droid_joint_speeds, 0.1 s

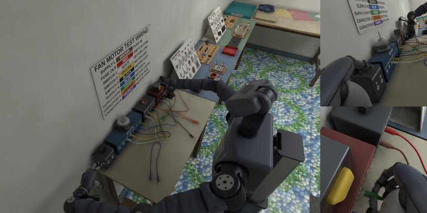R joints 51 59 -62 64 -123 64 -62, 596 -537 39, 39 34 -86, -14 -90 -42, 1, tips 17 35 106, 19 56 108, 7 45 63, -10 43 56, -22 42 51. L joints 64 31 -56 28 132 -85 -75, 638 240 152, -16 -58 -80, -44 76 -47, 96, tips 15 12 123, 21 -106 124, 4 -106 125, -13 -107 122, -28 -104 102. Torso joints 733. Camera 188 613 1166, 25 -67 -70, -93 -37 1

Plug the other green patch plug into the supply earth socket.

[0.00, 0.00, 0.00, 0.00, 0.00, 0.00, 0.00, 1.00, 0.010, 0.060, -0.040, 0.010, -0.060, -0.040, 0.000, 0.000, 0.010, 0.001, -0.002, 0.013, 0.000, 0.000, 0.000, 0.00, 0.00, 0.00, 0.00, 0.00, 0.00, 0.00, 0.00, 0.000, 0.000, 0.000, 0.000, 0.000, 0.000, 0.000, 0.000, 0.000, 0.000, 0.000, 0.000, 0.000, 0.000, 0.000, 0.000]
